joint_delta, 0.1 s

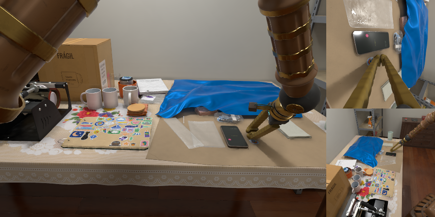R joints 11 41 101 73 35 -28, 1023 -11 26, 46 47 -75, 53 54 66, 0. Camera 244 -287 462, 64 65 -41, 72 -70 1

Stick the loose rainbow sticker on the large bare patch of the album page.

R501501503500499497500
